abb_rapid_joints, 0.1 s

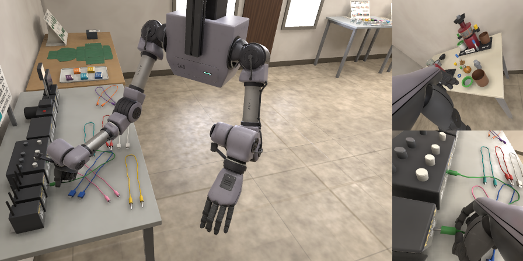R joints 33 0 51 -17 -91 157, 564 -351 29, 44 -2 -90, -80 -46 -39, 0, tips 14 39 106, 21 52 109, 5 45 62, -12 43 55, -28 40 51. L joints 19 13 118 13 -99 6, 521 322 262, 0 0 -100, -100 0 0, 96, tips 15 12 123, 26 -106 124, 5 -106 125, -16 -106 122, -40 -102 103. Torso joints 587. Base. Camera 1013 480 897, -74 -36 -57, -48 88 6
T_ROB_R: MoveAbsJ [32.6,0.4,51.4,-16.7,-91.4,157.3], vmax, fine, tool0;
T_ROB_R: g_MoveTo 0.0;
T_ROB_R: Set_thumb [14.3,39.0,106.3];
T_ROB_R: Set_index [21.3,51.6,109.4];
T_ROB_R: Set_middle [5.0,45.3,62.4];
T_ROB_R: Set_ring [-11.8,42.6,55.5];
T_ROB_R: Set_little [-27.8,40.2,50.8];
T_ROB_L: MoveAbsJ [18.9,13.1,117.8,12.6,-99.0,6.2], vmax, fine, tool0;
T_ROB_L: g_MoveTo 96.0;
T_ROB_L: Set_thumb [15.1,12.0,123.1];
T_ROB_L: Set_index [25.9,-105.5,124.4];
T_ROB_L: Set_middle [5.0,-106.3,125.3];
T_ROB_L: Set_ring [-16.1,-106.3,121.7];
T_ROB_L: Set_little [-39.7,-102.1,103.1];
Set_torso [587.0];
Set_base [0.0,0.0,0.0];

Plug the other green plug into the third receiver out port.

T_ROB_R: MoveAbsJ [33.3,0.7,50.2,-16.7,-90.8,157.1], vmax, fine, tool0;
T_ROB_R: Set_thumb [18.0,54.6,97.9];
T_ROB_R: Set_index [19.3,34.2,96.0];
T_ROB_R: Set_middle [5.0,44.5,63.0];
T_ROB_R: Set_ring [-11.6,41.9,56.2];
T_ROB_R: Set_little [-27.6,40.3,50.7];
T_ROB_L: MoveAbsJ [19.0,12.9,117.7,12.4,-99.0,6.1], vmax, fine, tool0;
T_ROB_L: Set_thumb [15.0,12.0,123.1];
T_ROB_L: Set_index [25.9,-105.4,124.4];
T_ROB_L: Set_middle [5.0,-106.2,125.3];
T_ROB_L: Set_little [-39.7,-102.0,103.2];
Set_base [0.1,0.0,0.0];
